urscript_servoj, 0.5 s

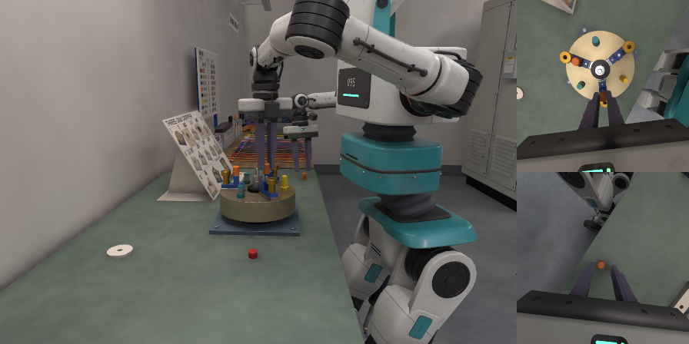R joints 99 131 -108 137 -93 88 -96, 155 -431 865, -4 15 -99, 98 22 0, 40. L joints 110 16 -98 105 -71 83 14, 370 10 990, 0 0 -100, -96 -29 0, 16. Torso joints 351. Base. Camera 509 881 1192, -13 -96 -24, -99 14 -1
servoj([1.7311, 2.2870, -1.8775, 2.3875, -1.6201, 1.5387, -1.6730]) # right
rq_move(175) # right
servoj([1.9269, 0.2768, -1.7099, 1.8374, -1.2476, 1.4474, 0.2427]) # left
rq_move(222) # left
set_torso([0.351])
set_base([0.000, 0.000, 0.0000])

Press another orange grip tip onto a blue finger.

servoj([1.7262, 2.2937, -1.8896, 2.3928, -1.6308, 1.5270, -1.6742]) # right
servoj([1.9222, 0.2731, -1.7131, 1.8360, -1.2530, 1.4434, 0.2446]) # left
rq_move(254) # left
set_base([0.000, 0.000, 0.0004])
